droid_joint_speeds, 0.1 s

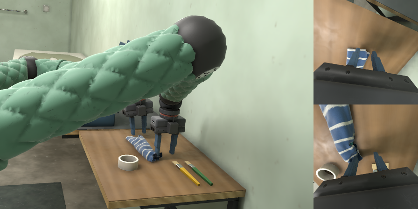R joints 117 8 -119 91 -61 66 160, 760 165 30, 0 0 -100, 100 1 0, 47. L joints 94 62 -89 112 86 -90 -41, 745 371 31, 13 1 -99, 99 0 13, 35. Torso joints 482. Camera 216 -846 476, 43 87 -24, 90 -41 11

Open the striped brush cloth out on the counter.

[-0.02, -0.01, -0.02, 0.02, -0.03, -0.04, 0.03, 0.60, -0.04, 0.02, -0.01, 0.02, -0.03, 0.03, 0.00, 0.68, 0.000]
